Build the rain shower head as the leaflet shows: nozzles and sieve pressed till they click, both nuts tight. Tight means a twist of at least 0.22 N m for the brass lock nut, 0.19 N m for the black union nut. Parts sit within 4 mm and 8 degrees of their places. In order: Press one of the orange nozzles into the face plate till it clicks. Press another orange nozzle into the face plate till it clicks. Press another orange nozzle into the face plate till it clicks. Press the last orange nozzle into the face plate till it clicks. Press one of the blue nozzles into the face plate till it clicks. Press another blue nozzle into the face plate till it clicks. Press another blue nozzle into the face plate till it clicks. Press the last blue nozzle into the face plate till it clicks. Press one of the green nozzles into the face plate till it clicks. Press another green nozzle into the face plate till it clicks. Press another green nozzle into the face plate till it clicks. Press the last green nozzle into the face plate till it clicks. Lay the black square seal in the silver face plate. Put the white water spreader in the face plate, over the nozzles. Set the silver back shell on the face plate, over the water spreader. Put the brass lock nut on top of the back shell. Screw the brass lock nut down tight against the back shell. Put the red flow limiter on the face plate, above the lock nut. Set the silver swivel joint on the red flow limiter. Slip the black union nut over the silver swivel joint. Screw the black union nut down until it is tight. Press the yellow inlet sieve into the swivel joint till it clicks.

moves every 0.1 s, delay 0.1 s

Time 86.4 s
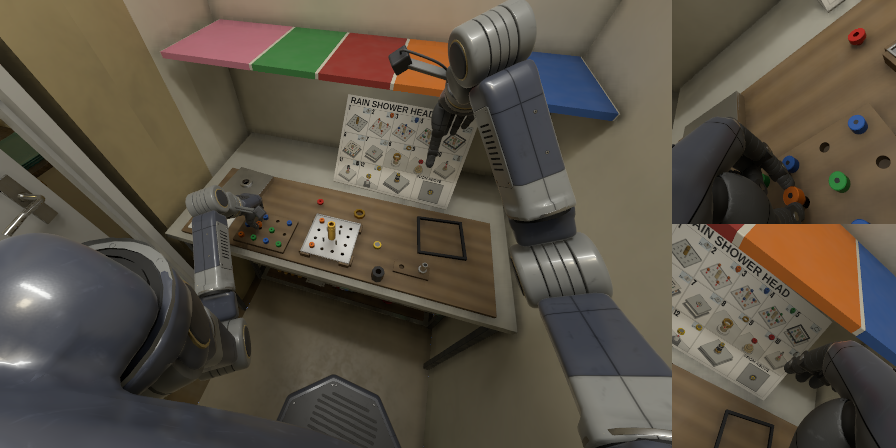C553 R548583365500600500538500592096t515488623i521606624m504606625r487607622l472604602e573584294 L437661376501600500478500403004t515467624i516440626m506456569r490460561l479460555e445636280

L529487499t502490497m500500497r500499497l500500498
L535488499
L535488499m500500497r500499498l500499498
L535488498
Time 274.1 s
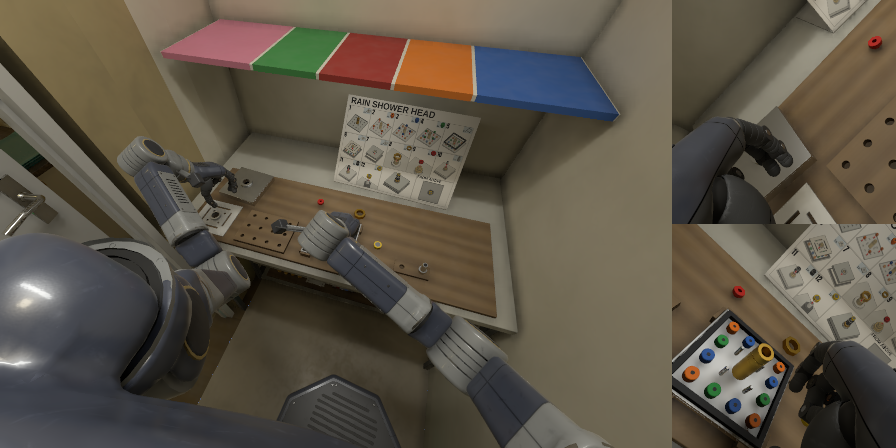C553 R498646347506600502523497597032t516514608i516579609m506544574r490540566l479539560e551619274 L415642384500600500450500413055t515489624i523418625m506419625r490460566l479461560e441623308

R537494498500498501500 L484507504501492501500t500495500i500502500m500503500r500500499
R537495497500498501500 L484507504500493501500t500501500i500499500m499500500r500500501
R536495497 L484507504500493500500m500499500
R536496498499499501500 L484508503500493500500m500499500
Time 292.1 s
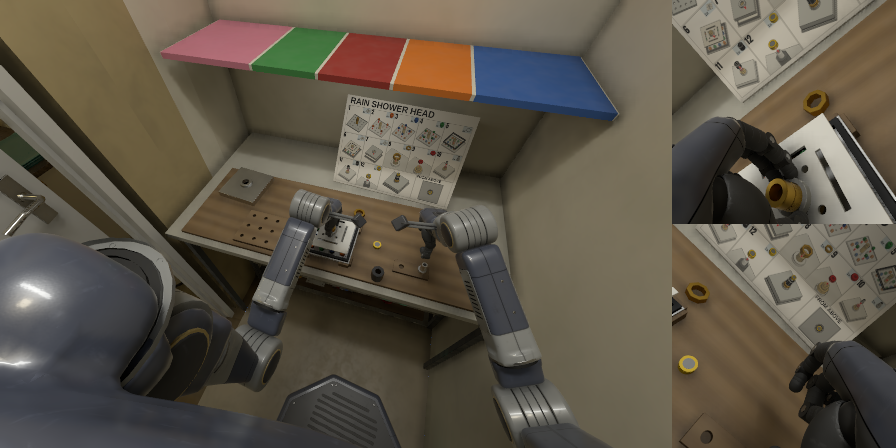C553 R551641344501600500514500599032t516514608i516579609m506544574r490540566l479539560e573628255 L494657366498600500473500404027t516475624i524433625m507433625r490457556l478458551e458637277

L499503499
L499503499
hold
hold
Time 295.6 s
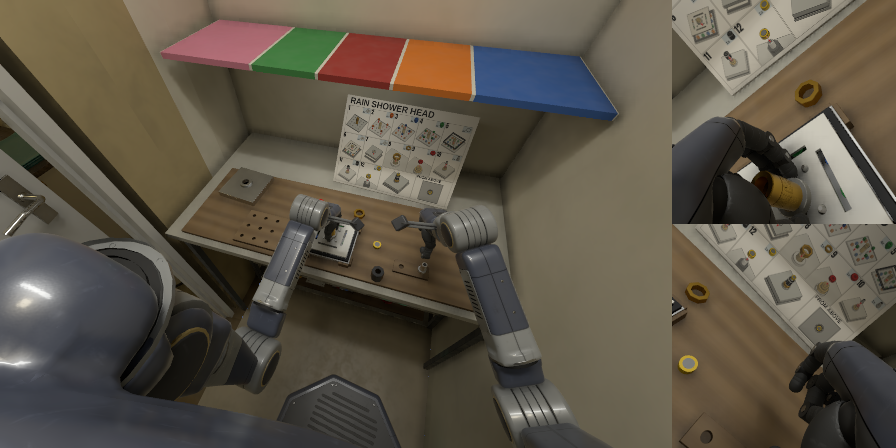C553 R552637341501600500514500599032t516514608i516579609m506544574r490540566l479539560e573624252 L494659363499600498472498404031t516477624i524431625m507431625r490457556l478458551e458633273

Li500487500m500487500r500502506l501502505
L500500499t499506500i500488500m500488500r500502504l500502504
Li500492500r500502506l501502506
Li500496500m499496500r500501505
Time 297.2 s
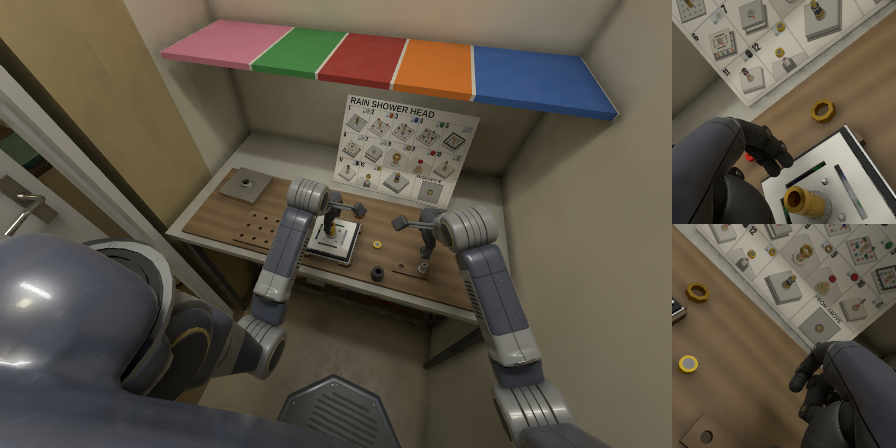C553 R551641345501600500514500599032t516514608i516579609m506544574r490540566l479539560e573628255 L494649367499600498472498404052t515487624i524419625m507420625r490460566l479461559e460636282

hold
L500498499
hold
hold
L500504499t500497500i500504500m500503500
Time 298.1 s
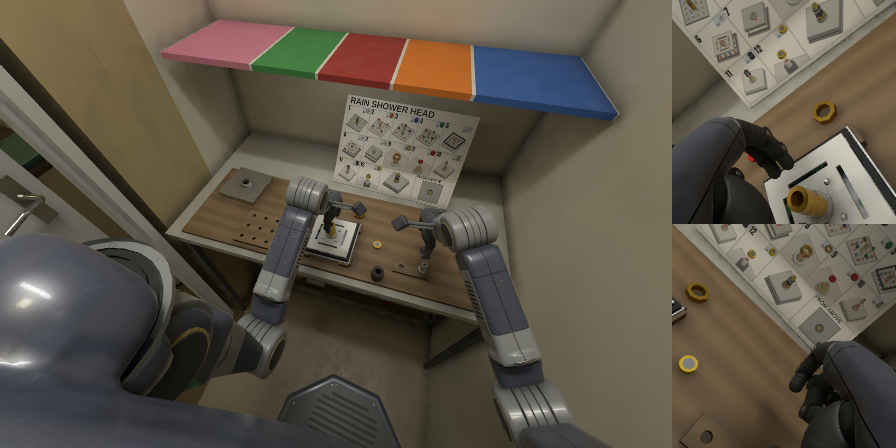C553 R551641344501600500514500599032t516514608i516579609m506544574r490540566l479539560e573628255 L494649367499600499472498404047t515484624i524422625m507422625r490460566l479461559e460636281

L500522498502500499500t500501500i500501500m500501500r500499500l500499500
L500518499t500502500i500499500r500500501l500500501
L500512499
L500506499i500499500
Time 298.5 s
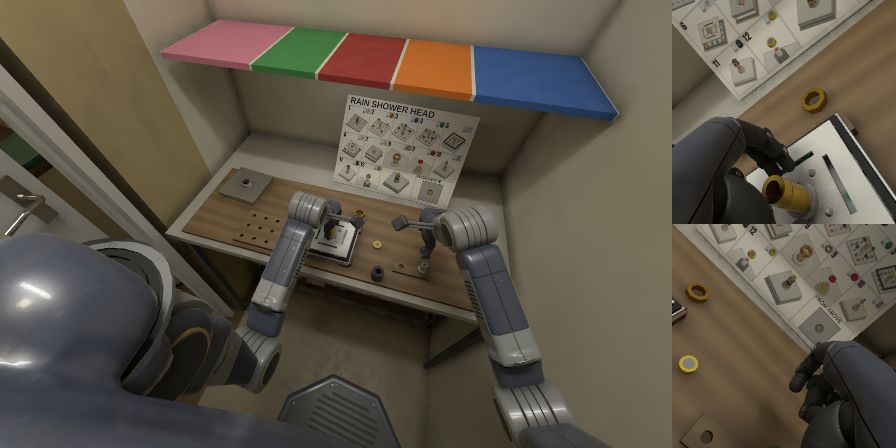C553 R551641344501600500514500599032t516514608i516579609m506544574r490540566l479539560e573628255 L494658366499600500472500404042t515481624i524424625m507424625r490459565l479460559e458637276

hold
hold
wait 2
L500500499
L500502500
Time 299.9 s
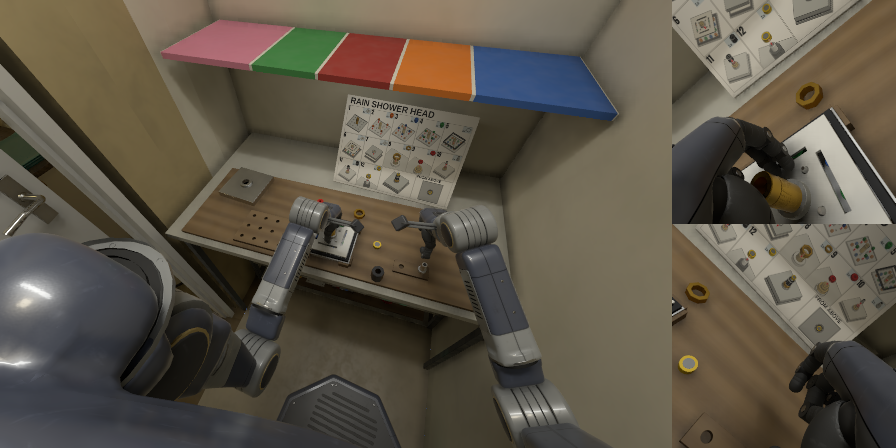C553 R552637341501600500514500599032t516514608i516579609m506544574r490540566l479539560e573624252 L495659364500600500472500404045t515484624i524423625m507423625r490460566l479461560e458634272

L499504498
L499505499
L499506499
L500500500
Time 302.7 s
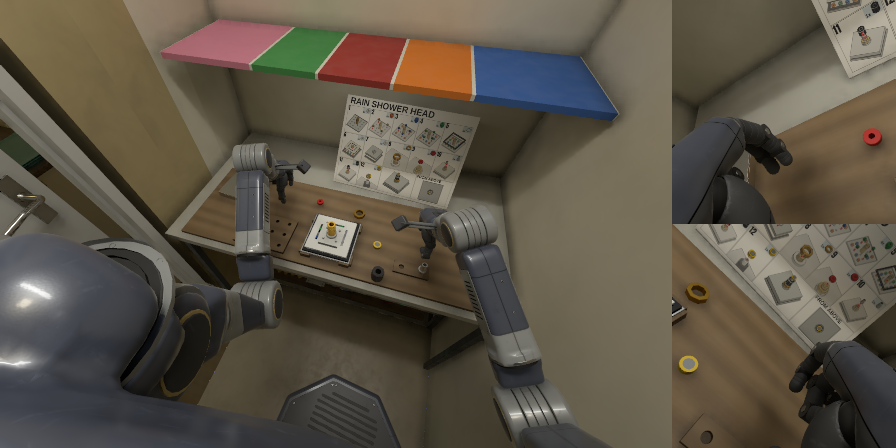C553 R551641344501600500514500599032t516514608i516579609m506544574r490540566l479539560e573628255 L458645393501600500494500400058t515490624i524417625m507416625r490460566l479461560e458630299

L470506523500497500500
L470506523501497500500
L469505522501497500500
L469504520501497500500
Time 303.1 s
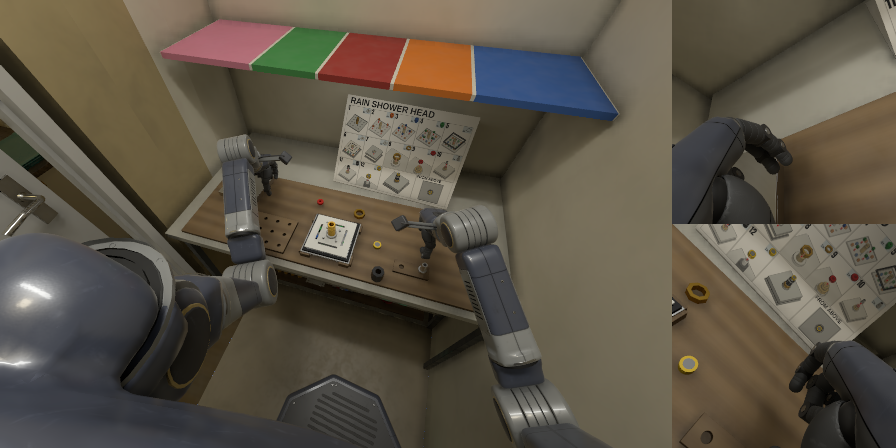C553 R551641344501600500514500599032t516514608i516579609m506544574r490540566l479539560e573628255 L444648404501600500498500400058t515490624i524417625m507416625r490460566l479461560e455625307

L469505520501497501500
L469507522501497501500
L469507523501497500500
L470507522501497500500
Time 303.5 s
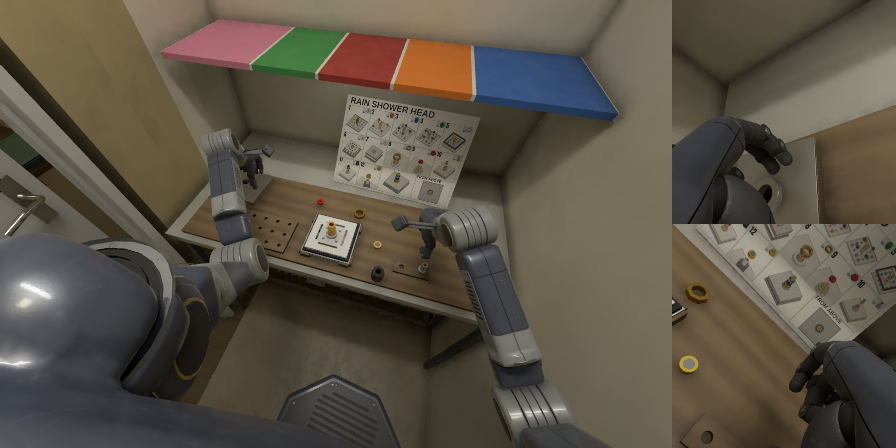C553 R551641344501600500514500599032t516514608i516579609m506544574r490540566l479539560e573628255 L430651414501600500503500400058t515490624i524417625m507416625r490460566l479461560e450619315

L472508520501497501500
L474510518501497501500
L481512513
L490513506
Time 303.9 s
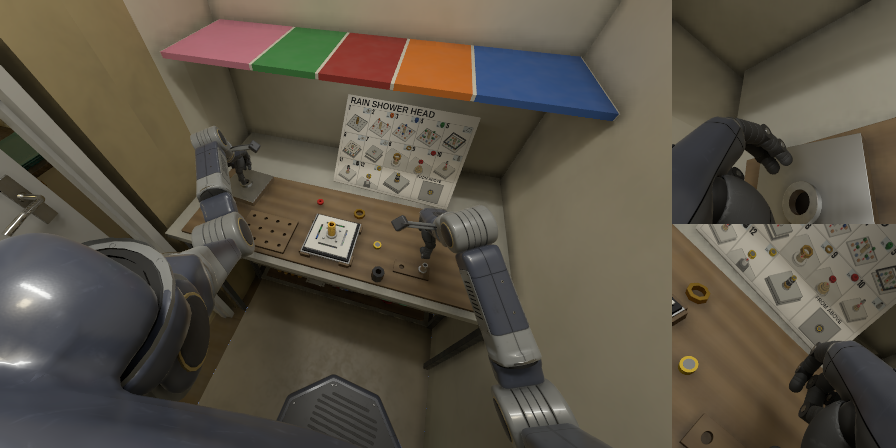C553 R551641344501600500514500599032t516514608i516579609m506544574r490540566l479539560e574628254 L418656423500600500507500400058t515490624i524417625m507416625r490460566l479461560e443609323

L497510501
L500504499
hold
L501499498
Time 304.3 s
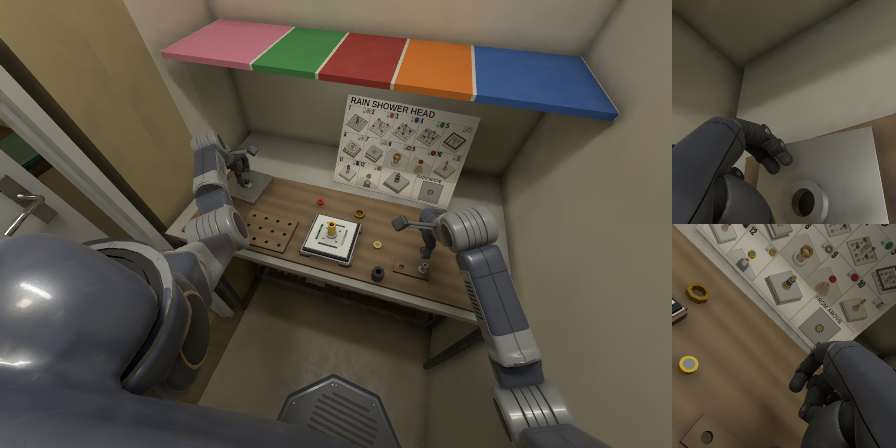C553 R552641344501600500514500599032t516514608i516579609m506544574r490540566l479539560e574628254 L416659425500600501507501400058t515490624i524417625m507416625r490460566l479461560e441607325

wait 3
L501498499
hold
L501498498
hold
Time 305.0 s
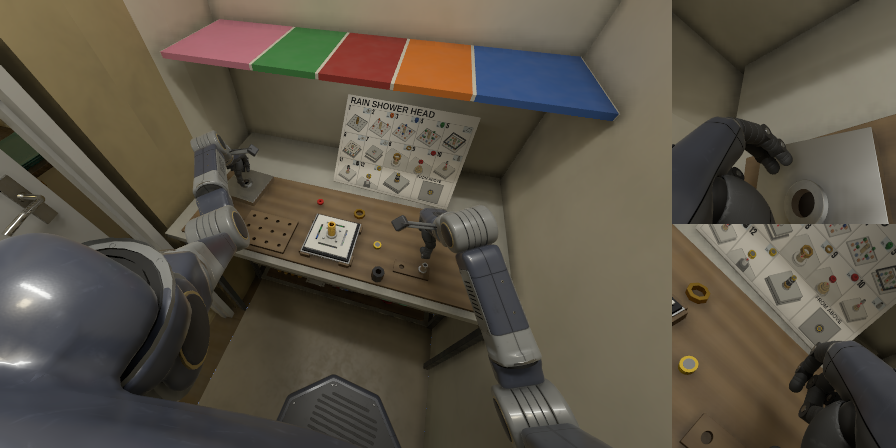C553 R552641344501600500514500599032t516514608i516579609m506544574r490540566l479539560e574628255 L416659425500600501507501400058t515490624i524417625m507416625r490460566l479461560e441607325

hold
L501499499t500499500i500501500
L501501498t500494500i500503500m500502500r500500499l500500499
L501503497t500499500i500501500m500500501r499500500l501500500
L501504497m500502500r500500501
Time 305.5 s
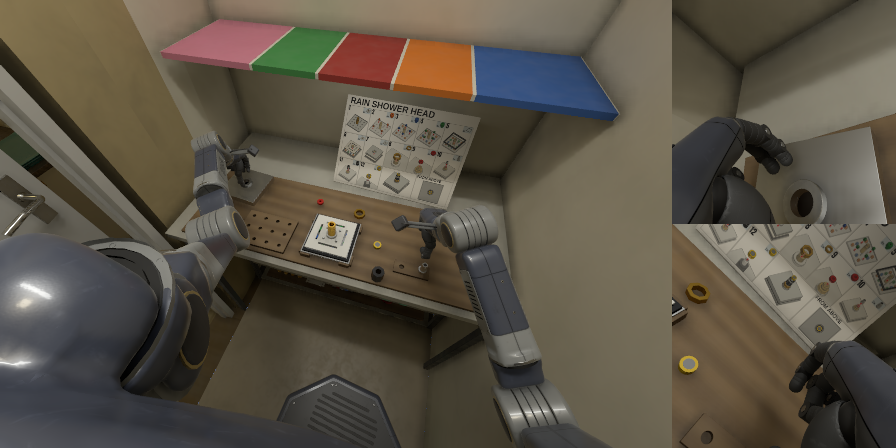C553 R552641344501600500514500599032t516514608i516579609m506544574r490540566l479539560e574628255 L416660425500600501507501400056t515488624i524418625m507417625r490460566l479461560e441607325

L500504498r500500501
L500504498i500500501
L500502498
L501501498
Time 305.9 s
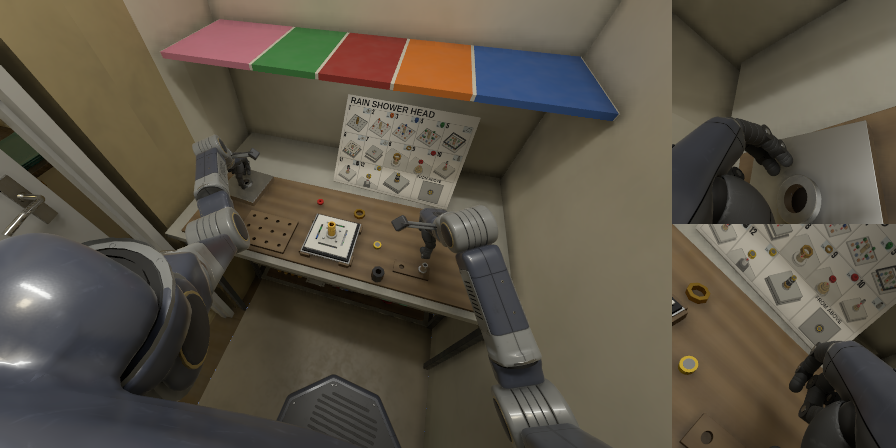C553 R552641344501600500514500599032t516514608i516579609m506544574r490540566l479539560e574628255 L416662424500600501507501400055t515488624i524418625m507418625r490460566l479461560e441607324

L501501499
L501501499
L500501499
L500501498
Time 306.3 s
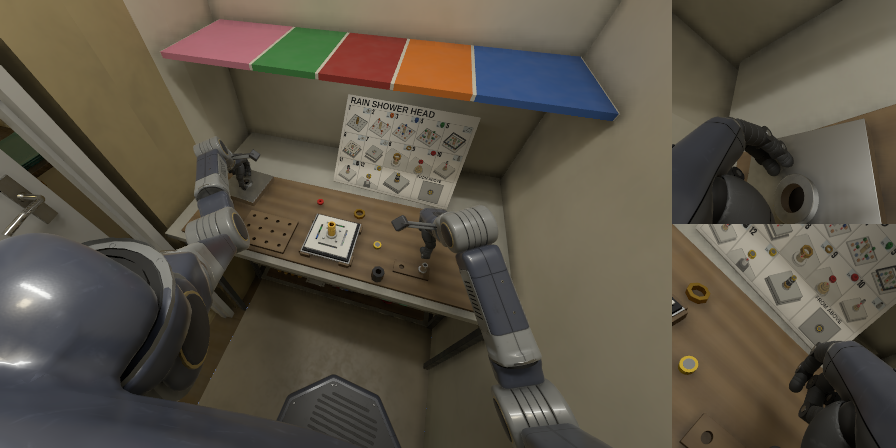C553 R552641344501600500514500599032t516514608i516579609m506544574r490540566l479539560e574628255 L417663424500600501507501400055t515488624i524418626m507418625r490460566l479461560e441607325

L500500498
L501501498
hold
L501501498
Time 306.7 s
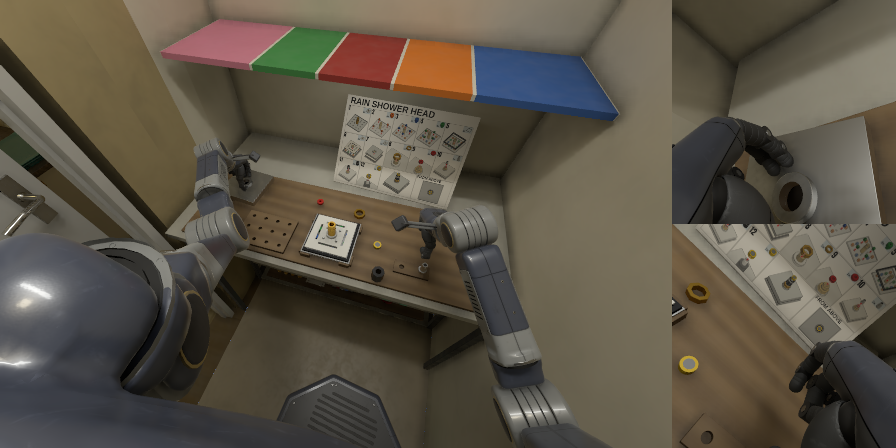C553 R552641344501600500514500599032t516514608i516579609m506544574r490540566l479539560e574628255 L416664424500600501507501400055t515488624i524418626m507418625r490460566l479461560e441607324

L501503499
L501499498
Li500500499
hold
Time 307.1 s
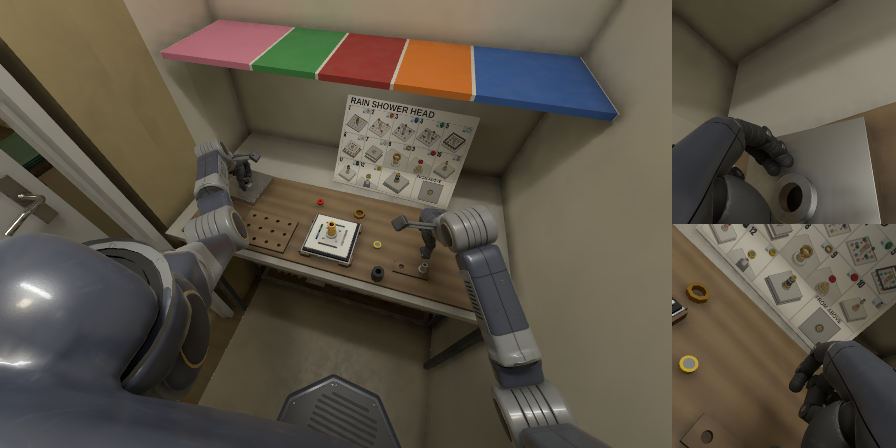C553 R552637341501600500514500599032t516514608i516579609m506544574r490540566l479539560e574624252 L417661422500600501507501400055t515489624i524418626m507418625r490460566l479461560e441604322

Lt500499500
Li500499500
hold
Lt500495500i500505500m500505500
hold
Lt500495500i500505500m500505500
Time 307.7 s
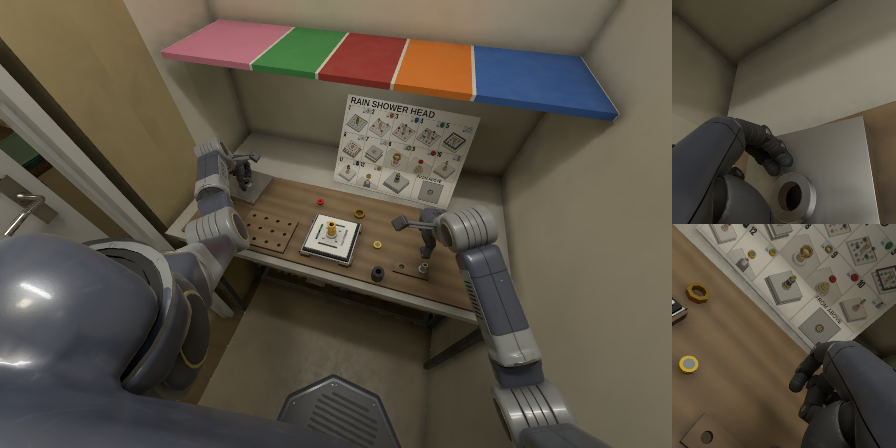C553 R552641344501600500514500599032t516514608i516579609m506544574r490540566l479539560e574628255 L417664424500600501507501400054t515488624i524419625m507419625r490460566l479461560e441607325

L500499499500500500500t500495500i500505500m500505500
Lm500504500
Lt500496500i500504500m500504500
Lt500496500i500504500m500504500
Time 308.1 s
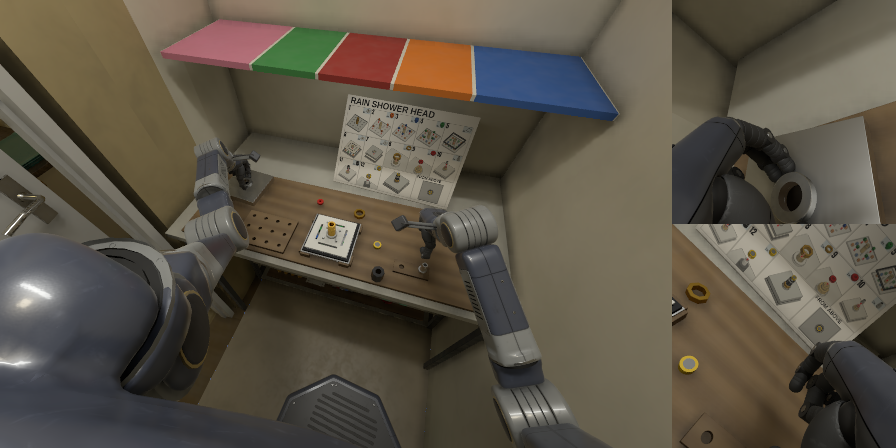C553 R551641344501600500514500599032t516514608i516579609m506544574r490540566l479539560e574628255 L416664424500600500507500400041t515483624i524426625m507426625r490460566l479461560e441607325

L501499498t500496500i500501500m500505500
Lt500497500m500501500r500500499
Lt501491499i499503500m500504499r500500498l500500498
Lt501484497i499507499m499507498r500500497l500500497
Lt502483496i499508498m499508497r500500497
Lt502482496i499510498m500510497r500500497l501500497
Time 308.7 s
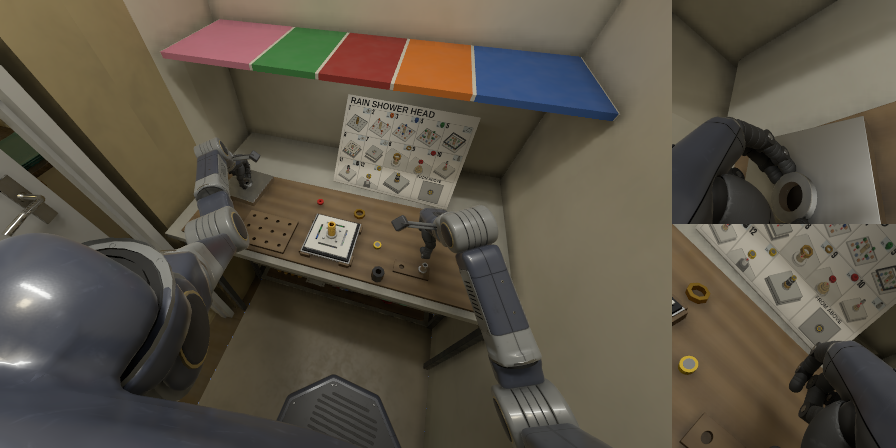C553 R552641344501600500514500599032t516514608i516579609m506544574r490540566l479539560e574628255 L416664424500600501507501400037t515480624i524427625m506428625r490460565l479461558e441607325

Lm500510497r500500497
Lr500500497l500500498
Lr500500497l500500498
hold
Lr500499497l500499498
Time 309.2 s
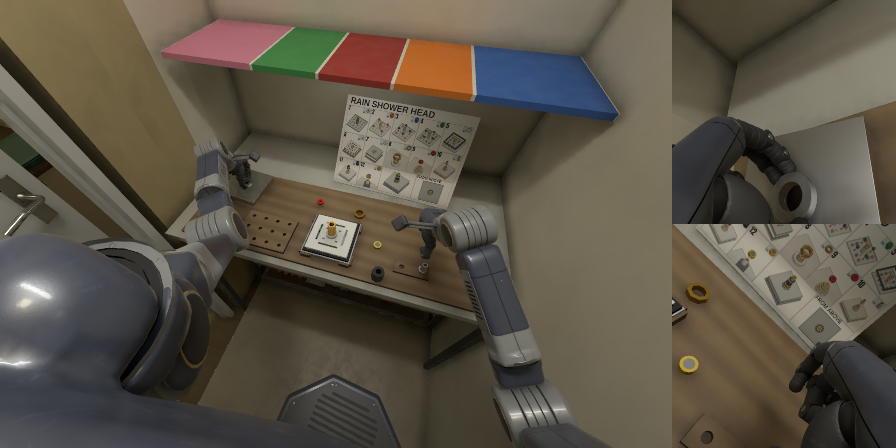C553 R552641344501600500514500599032t516514608i516579609m506544574r490540566l479539560e574628255 L416664424500600501507500400036t515480624i524428625m506428625r490460559l479461554e441607325

L500497498
L500496498
L500494498r500499499l500499499
L501491498
L502488498
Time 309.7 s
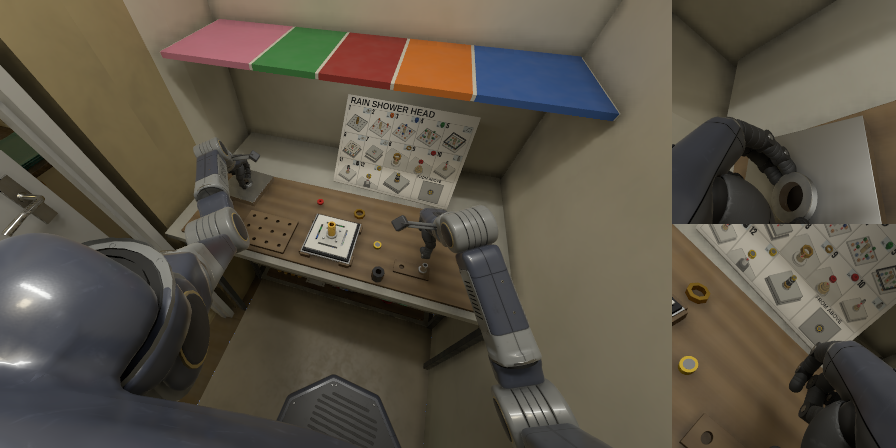C553 R552641344501600500514500599032t516514608i516579609m506544574r490540566l479539560e574628254 L416664424500600500507500400036t515480624i524428625m506429625r490459557l479460552e441607324

L502486497t501483496r499499499l500499499
L502486496
L503487495
L503490495
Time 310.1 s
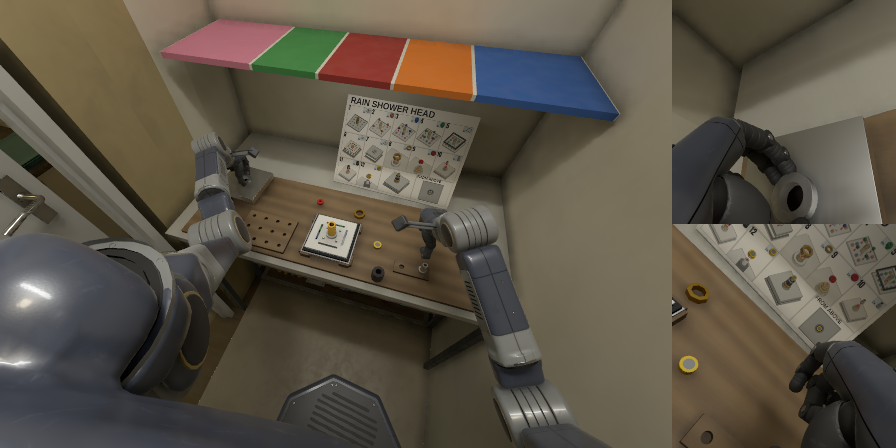C553 R552641344501600500514500599032t516514608i516579609m506544574r490540566l479539560e574628254 L417659423500600501507501400036t515480624i524428625m506429625r490458556l478458551e442609323

L502492496
L501494497
hold
hold
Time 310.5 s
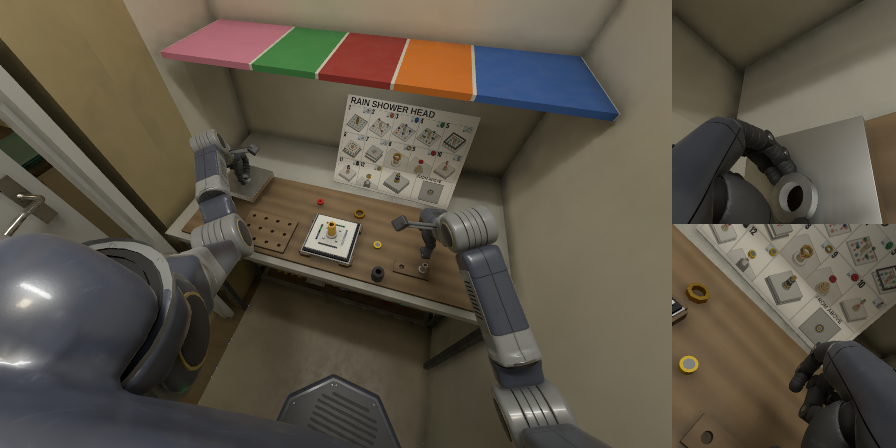C553 R552641344501600500514500599032t516514608i516579609m506544574r490540566l479539560e574628254 L418657422500600501507501400036t515480624i524428625m506429625r490458556l478458551e443610323

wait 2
L504494496t500481496i499510498r500499499
L510490492t500480496m500510497
L516486487
L519483484i499510498
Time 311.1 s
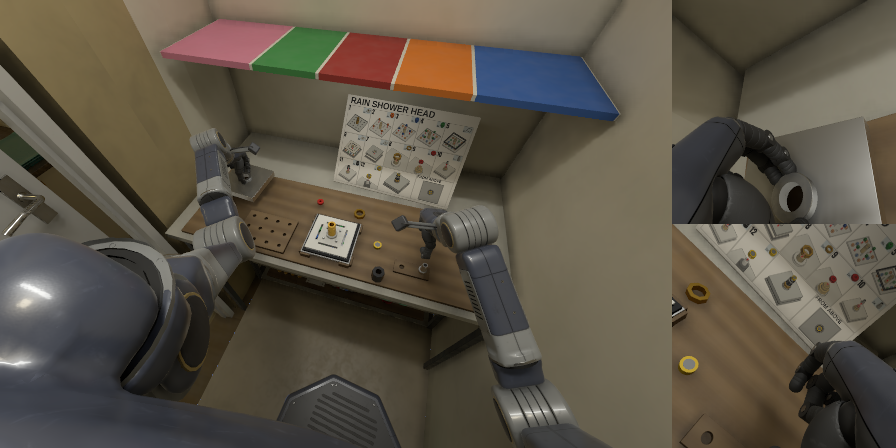C553 R552641344501600500514500599032t516514608i516579609m506544574r490540566l479539560e574628254 L420655421500600501507501400036t514480624i524428625m506429625r490457556l478458551e444612321

L520481483
L521481484
L521483485
L520486484t502479495
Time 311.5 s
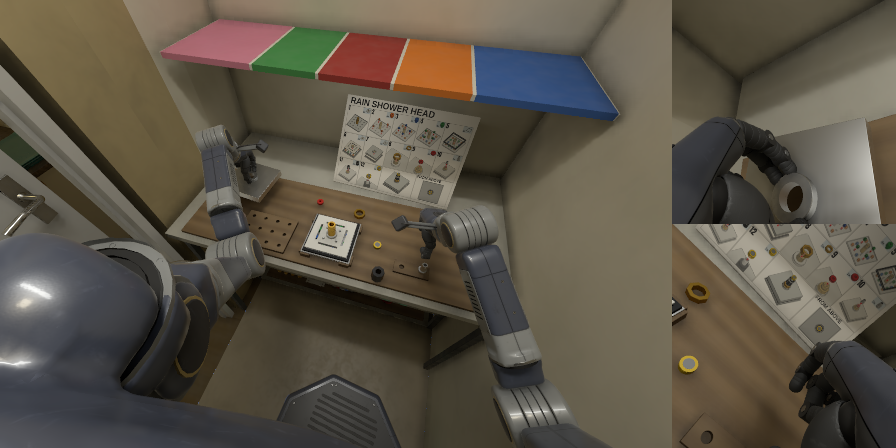C553 R552641344501600500514500599032t516514608i516579609m506544574r490540566l479539560e574628254 L427649415500600501507501400036t514480624i524429625m506429625r490457556l478458551e449618316

L522490483499499500500
L523494481
L524495480500499499500
L524496480
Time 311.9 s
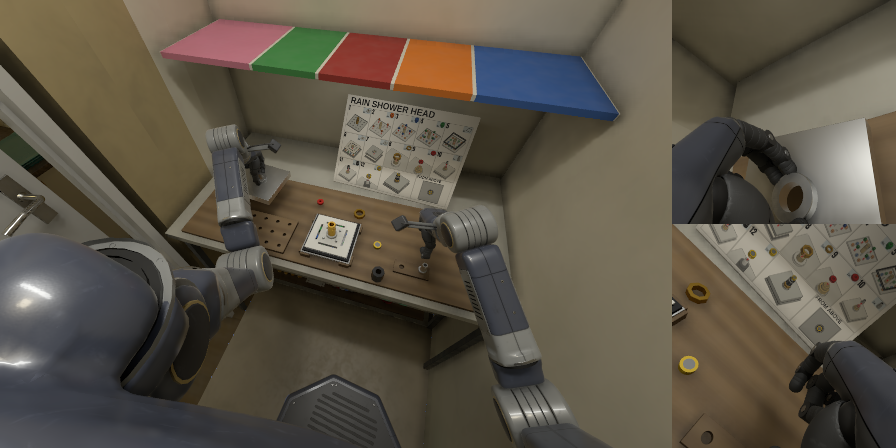C553 R552641344501600500514500599032t516514608i516579609m506544574r490540566l479539560e574628254 L437644407500600500508500400036t514480624i524429625m506429625r490457556l478458551e453622311

L524496481500499500500
L524496482
L524495482500499500500
L524495481t503480496
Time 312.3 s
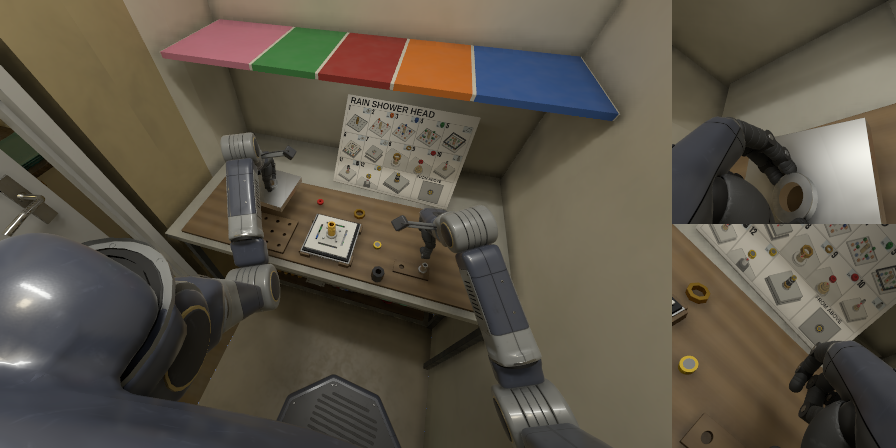C553 R551641344501600500514500599032t516514608i516579609m506544574r490540566l479539560e573628255 L448643399500600501510501400036t514480624i524429625m506429625r490457556l478458551e457627304

L524495481
L523496480500499500500
L523495481
L523495481499499500500
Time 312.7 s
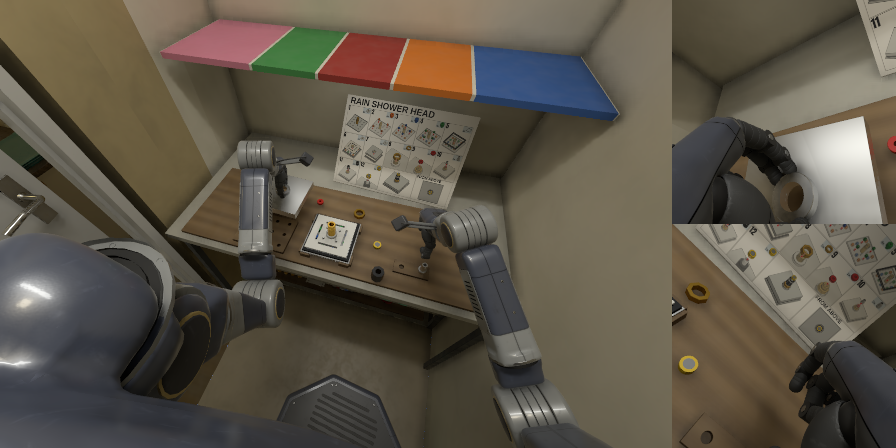C553 R551641344501600500514500599032t516514608i516579609m506544574r490540566l479539560e573628255 L458642391500600501511501401036t515480625i524428625m506429625r490457556l478458551e460630298

L524496481
L525496481500499499500
L525496481
L524496481500499500500
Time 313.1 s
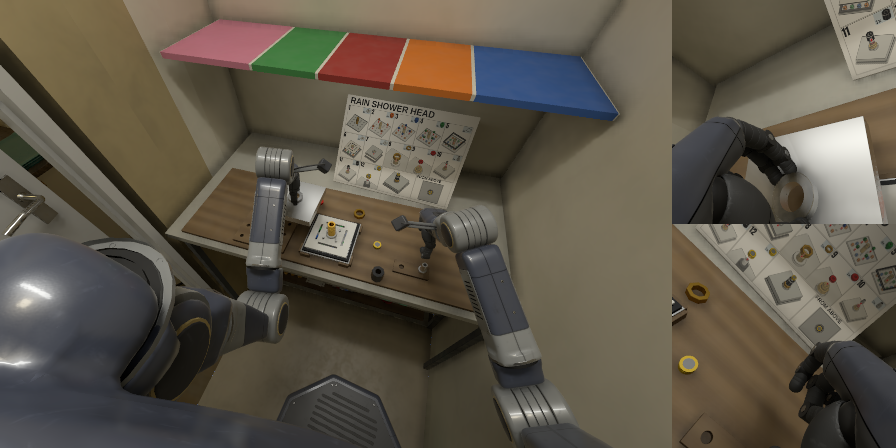C553 R551641344501600500514500599032t516514608i516579609m506544574r490540566l479539560e573628255 L469641383501600501513501401036t515480625i524428625m506429625r490457556l478458551e462632293

L524497482
L524497483
L525498483
L526499483
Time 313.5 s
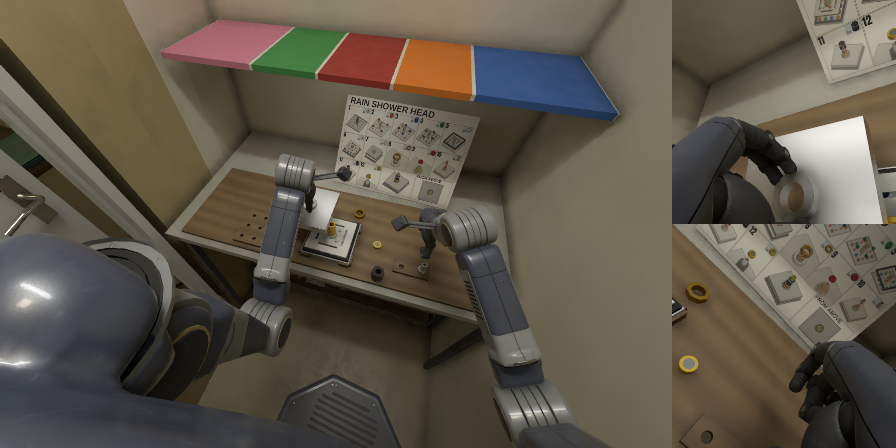C553 R551641344501600500514500599032t516514608i516579609m506544574r490540566l479539560e573628255 L479640376501600501514501401036t515480625i524428625m506429625r490457556l478458551e463633289

L526500483
L525501483
L519506487
L512512492
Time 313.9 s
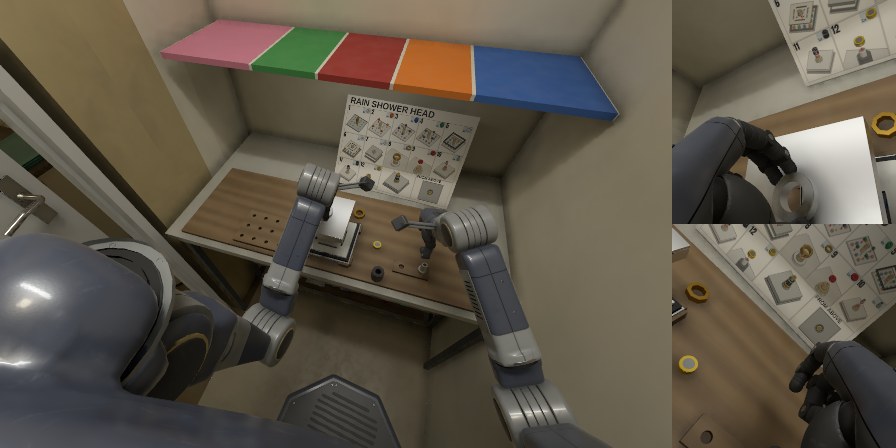C553 R551641344501600500514500599032t516514608i516579609m506544574r490540566l479539560e573628255 L491640369501600501514501401036t515480625i524428625m506429625r490457556l478458551e464634286

L506514496
L501512497
L499507498
hold
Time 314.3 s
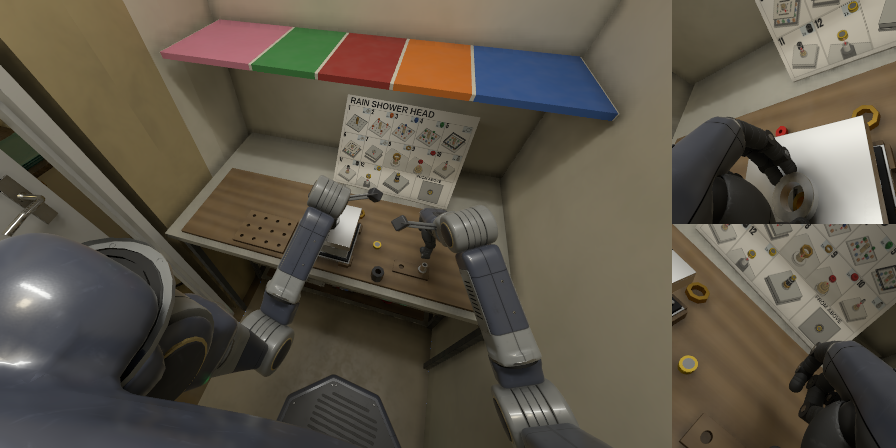C553 R551641344501600500514500599032t516514608i516579609m506544574r490540566l479539560e573628255 L494646367501600501513501401036t515480625i524428625m506429625r490457556l478458551e463635282

hold
hold
hold
hold
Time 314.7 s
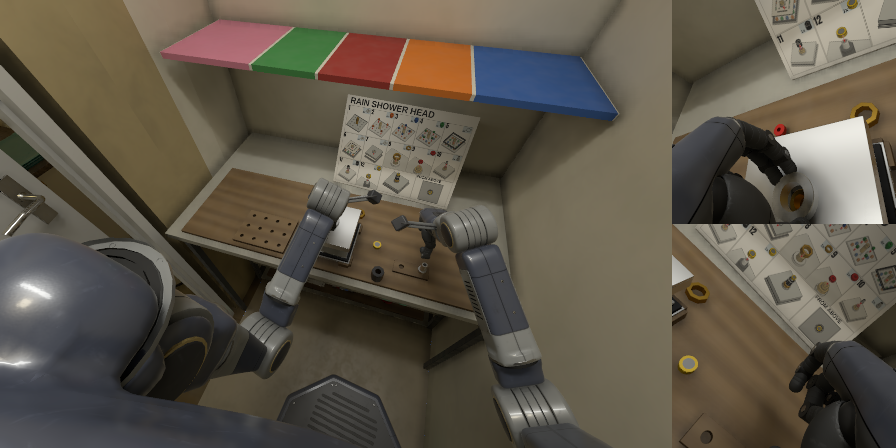C553 R551641344501600500514500599032t516514608i516579609m506544574r490540566l479539560e573628255 L494647367501600501513501401036t515480625i524428625m506429625r490457556l478458551e463635282

L499498500
hold
hold
hold
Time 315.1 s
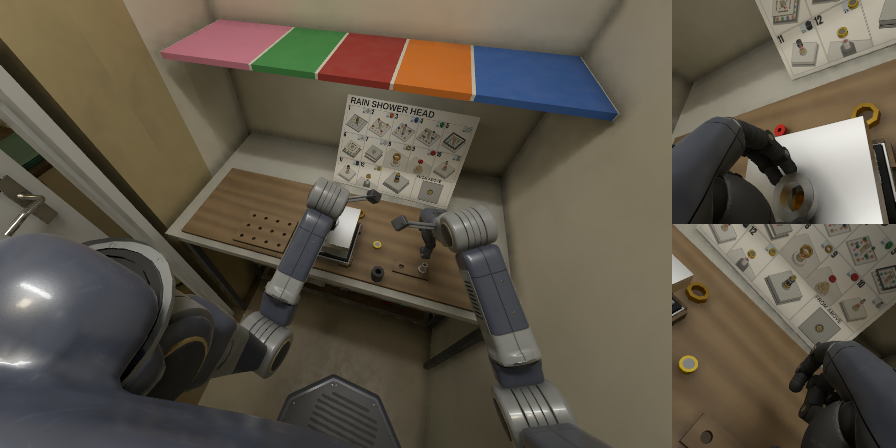C553 R551641344501600500514500599032t516514608i516579609m506544574r490540566l479539560e573628255 L494647367501600501513501401036t515480625i524428625m506429625r490457556l478458551e463635282

L500499498
L500499497
L500499497
L500499497500500499500
L499499498
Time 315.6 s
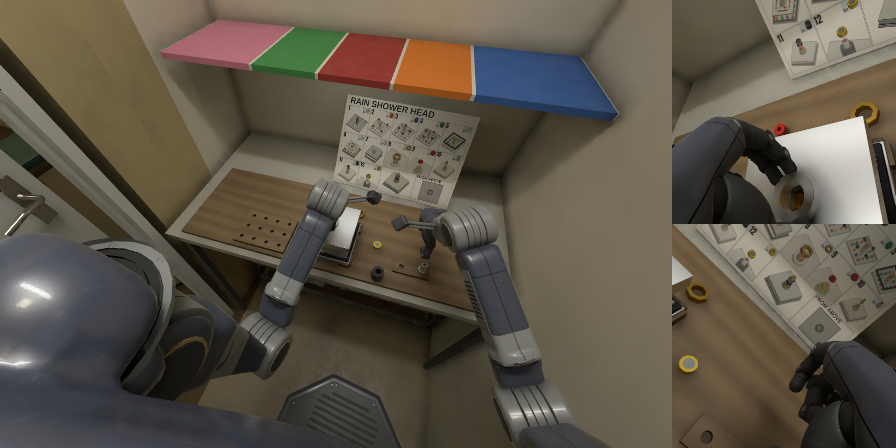C553 R551641344501600500514500599032t516514608i516579609m506544574r490540566l479539560e573628255 L494647367501600501514501401036t515480625i524428625m506429625r490457556l478458551e462635282

L499499499
L500499499t501479495i498511498
hold
L500499499500501500500
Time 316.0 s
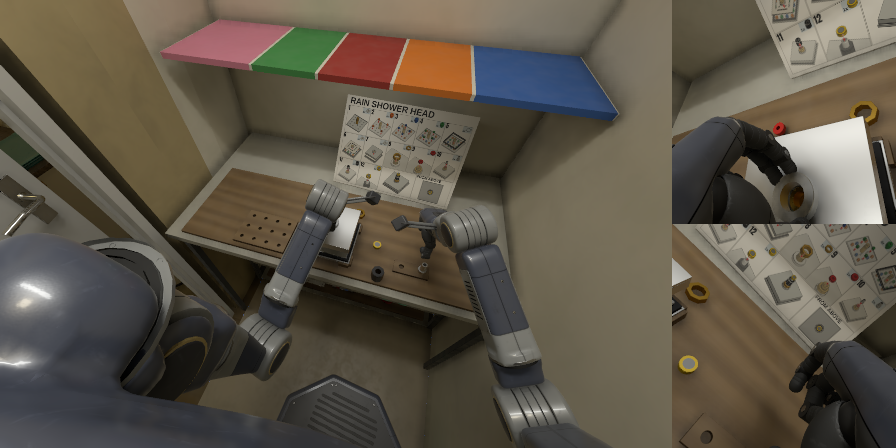C553 R551641344501600500514500599032t516514608i516579609m506544574r490540566l479539560e573628255 L494648366502600501514501401036t515480625i524428625m506429625r490457556l478458551e462636281

hold
hold
hold
hold
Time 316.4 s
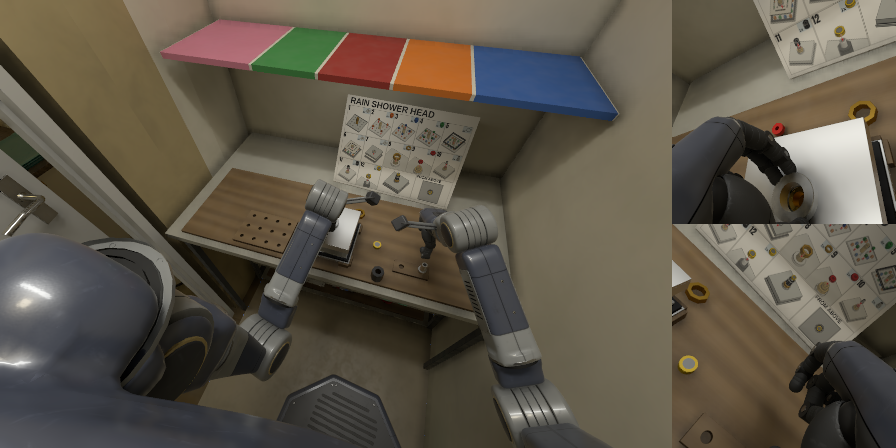C553 R551641344501600500514500599032t516514608i516579609m506544574r490540566l479539560e573628255 L494648366502600501513500401036t515480625i523428626m506429625r490457556l478458551e462636281

L500500499
L500501499
L500501498
L500501498
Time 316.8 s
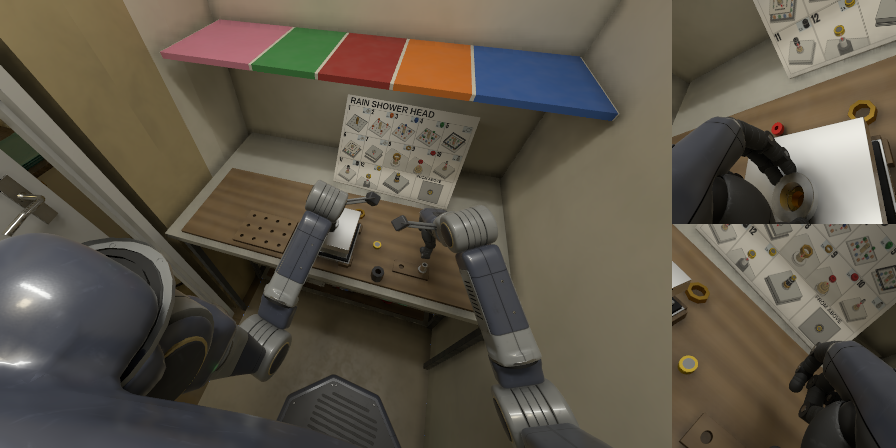C553 R551641344501600500514500599032t516514608i516579609m506544574r490540566l479539560e573628255 L494648366502600501513500401036t515480625i523428626m506429625r490457556l478458551e462636281

hold
L500501499
L500501499
L500501499
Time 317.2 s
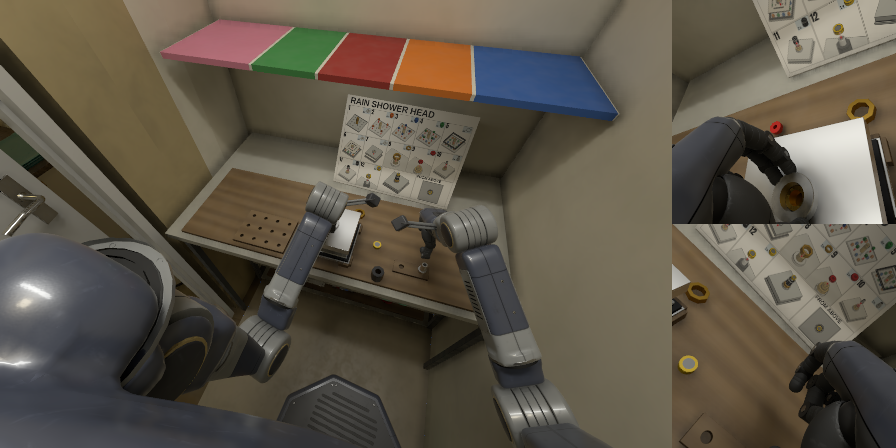C553 R551641344501600500514500599032t516514608i516579609m506544574r490540566l479539560e573628255 L494649366502600501513500401036t515480625i523428626m506429625r490457556l478458551e462636280

L500500499
hold
L500499499
hold
hold
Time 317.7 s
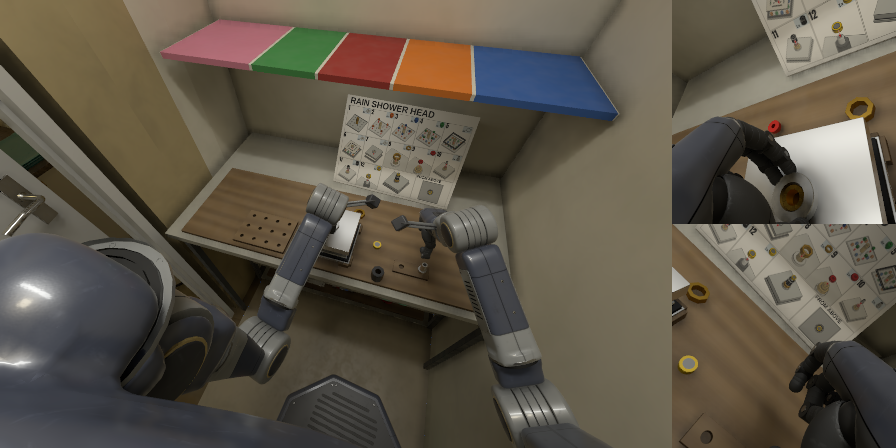C553 R551641344501600500514500599032t516514608i516579609m506544574r490540566l479539560e573628255 L494650366502600501513500401036t515480625i523428626m506429625r490457556l478458551e462636280

hold
L500499499
L500500499
L499500498
L499500498500500499500
L499501498
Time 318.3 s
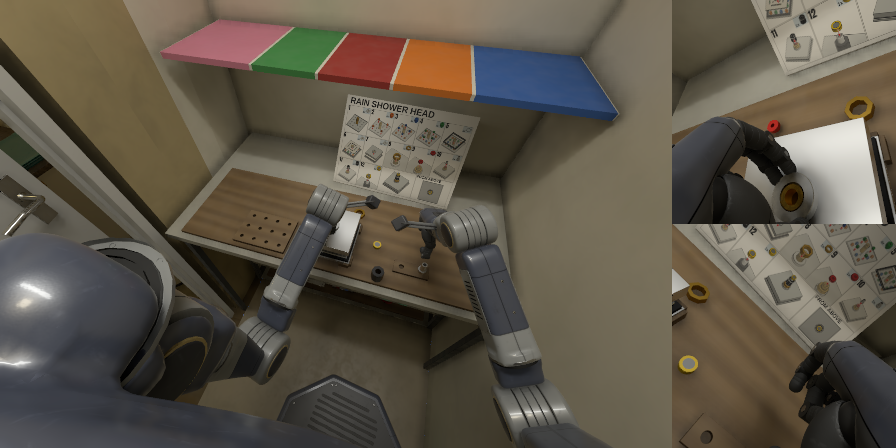C553 R551641344501600500514500599032t516514608i516579609m506544574r490540566l479539560e573628255 L494651366502600501513500401036t515480625i523428626m506429625r490457556l478458551e461636280

L500501499
L500502499
L500502498
L499503498
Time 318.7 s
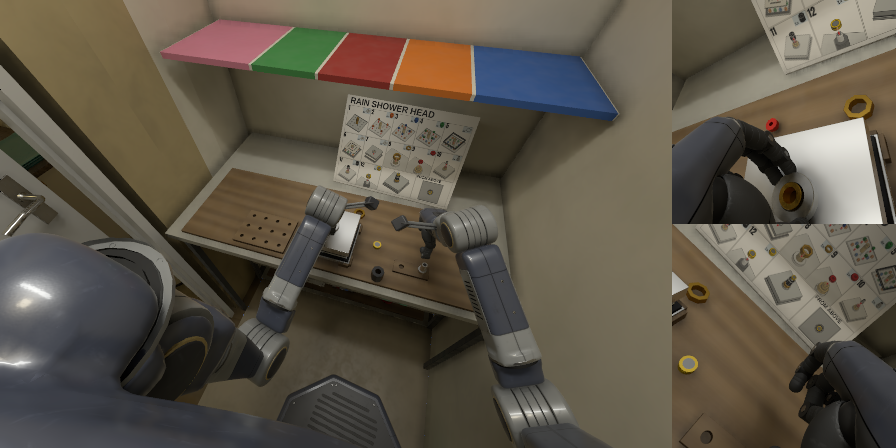C553 R551641344501600500514500599032t516514608i516579609m506544574r490540566l479539560e573628255 L494652366503600501513500401036t515480625i523428626m506429625r490457556l478458551e461636279

L500503499
L500503499
L500502499
L500503499
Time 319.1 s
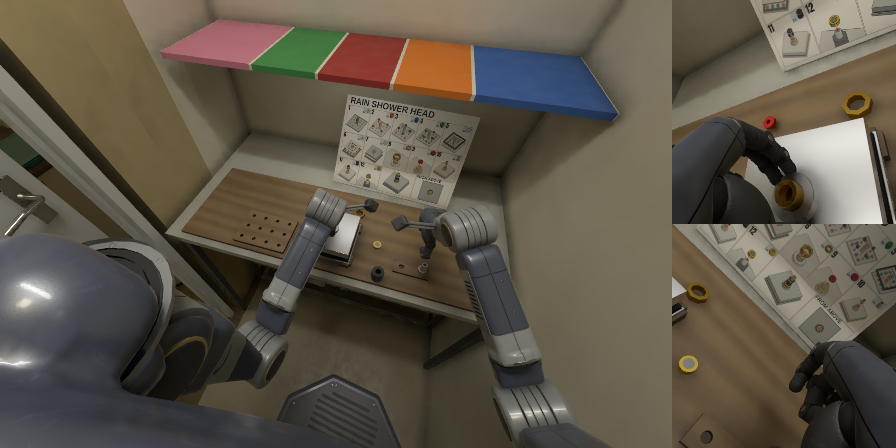C553 R551641344501600500514500599032t516514608i516579609m506544574r490540566l479539560e573628255 L494654366503600501513500401036t515480625i523428626m506429625r490457556l478458551e461636278

L500504499
L500503498
L500503498
L500502498
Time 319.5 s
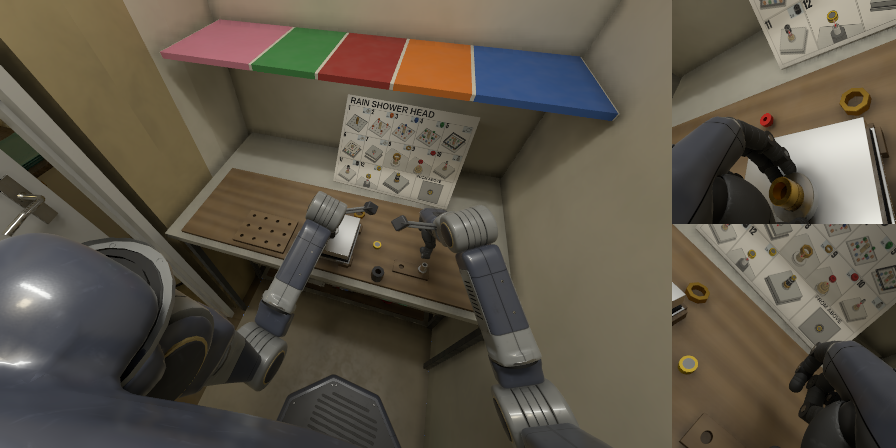C553 R551641344501600500514500599032t516514608i516579609m506544574r490540566l479539560e573628255 L494656366503600501513500401036t515480624i523428626m506429625r490457556l478458551e460636277

L500501498
L501501498
L501501499
hold
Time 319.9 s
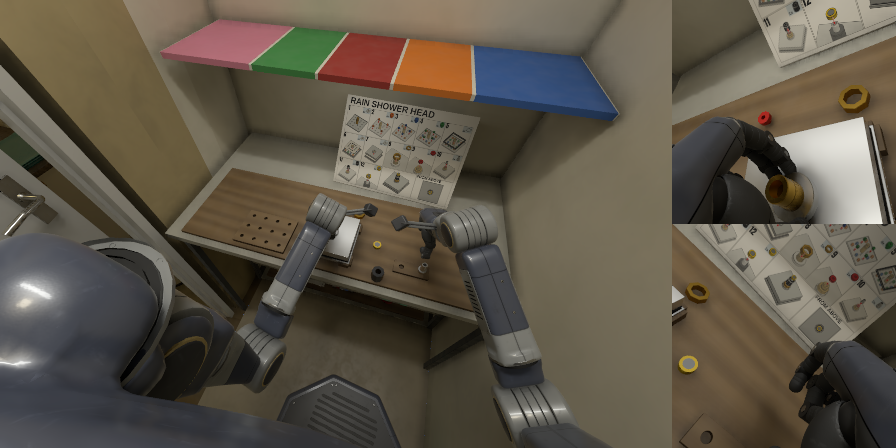C553 R551641344501600500514500599032t516514608i516579609m506544574r490540566l479539560e573628255 L494658366503600501513500401036t514480624i523428626m506429625r490457556l478458551e460637277

L500500499
L500501499
L500501499
L500501499
